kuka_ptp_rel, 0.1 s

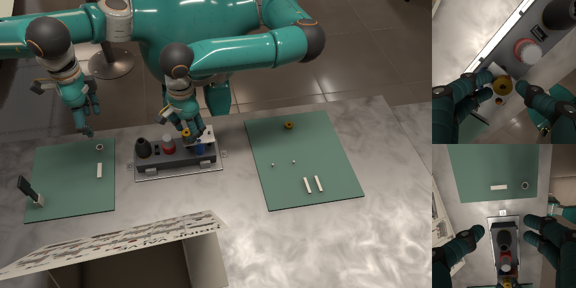R joints 118 87 -56 105 113 -112 -127, 446 -292 206, 0 1 -100, -100 1 0, 48, tips 0 -33 146, 12 32 146, -12 32 147. L joints 134 32 -76 86 -72 94 -55, 451 -74 129, 0 0 -100, -76 -65 0, 27, tips 0 23 146, 12 -22 146, -12 -21 147. Torso joints 378. Base. Camera 979 -81 821, -56 9 -82, 16 99 1

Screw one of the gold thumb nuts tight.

R: PTP_REL {A1 -0.01, A2 0.02, A3 0.00, A4 0.05, A5 0.01, A6 0.02, A7 0.02}
R: GRIP(48.2)
L: PTP_REL {A1 0.51, A2 0.11, A3 -0.83, A4 -0.02, A5 0.36, A6 -0.67, A7 9.79}
L: GRIP(27.4)
